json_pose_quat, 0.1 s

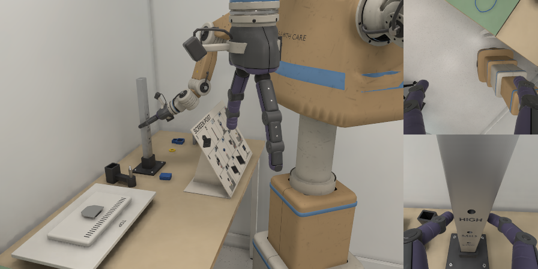R 403 -648 976, 71 -49 -50, -57 -82 0, 50, tips 0 -35 145, 0 32 147. L 352 346 1274, 0 0 -100, 0 -100 0, 126, tips 0 75 146, 0 -74 147. Base. Camera 529 747 1447, -24 -90 -36, -96 27 -3
{"right": {"position": [0.403, -0.648, 0.976], "rotation": [0.151, 0.828, -0.257, 0.476], "gripper": 0.050, "thumb": [0.000, -0.035, 0.145], "index": [0.000, 0.032, 0.147]}, "left": {"position": [0.352, 0.346, 1.274], "rotation": [0.000, -1.000, 0.000, 0.001], "gripper": 0.126, "thumb": [0.000, 0.075, 0.146], "index": [0.000, -0.074, 0.147]}, "base": [0.000, 0.000, 0.000]}

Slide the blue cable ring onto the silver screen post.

{"right": {"position": [0.402, -0.648, 0.978], "gripper": 0.073, "thumb": [0.000, -0.045, 0.146], "index": [0.000, 0.045, 0.147]}, "left": {"position": [0.351, 0.347, 1.274]}}
